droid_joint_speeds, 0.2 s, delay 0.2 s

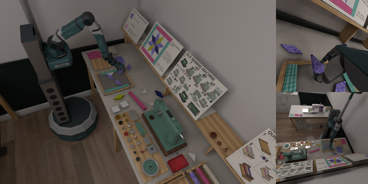R joints 18 49 119 -28 23, 563 -137 71, 16 19 -97, 81 -59 1, 23, tips 15 20 124, 15 72 125, 6 44 69. Torso joints 687. Base. Camera 97 -1354 1247, 32 58 -75, 91 -42 7

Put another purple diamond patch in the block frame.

[0.07, 0.28, -0.04, -0.27, 0.12, 0.92, 0.000, 0.000, 0.000, 0.000, 0.000, 0.000, 0.000, 0.000, 0.000, 0.001, 0.000, 0.000, 0.00]
